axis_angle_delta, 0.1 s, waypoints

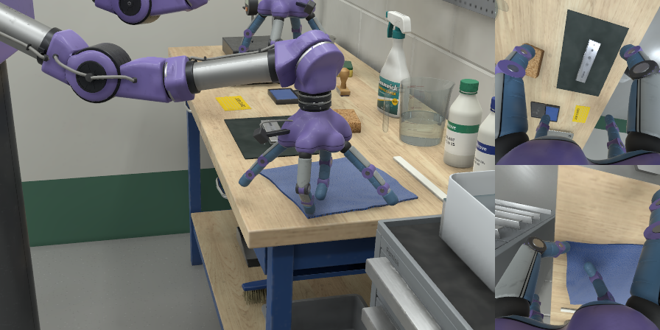R 773 -400 929, 5 -2 -100, 39 92 0, 46, tips 0 -33 179, 146 0 158, 0 33 179, -146 0 158. L 736 47 1086, 0 0 -100, -34 -94 0, 195, tips 0 110 179, 110 0 179, 0 -110 179, -110 0 179. Camera 634 -1605 1494, 1 92 -38, 100 0 1

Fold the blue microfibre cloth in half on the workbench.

right position: 0.0 0.0 -0.4; rotation: 0.31 -0.94 -0.12 0.7; gripper: 4.6; thumb: 0.0 0.0 0.0; index: 0.0 0.0 0.0; middle: 0.0 0.0 0.0; ring: 0.0 0.0 0.0
left position: 0.0 0.0 0.0
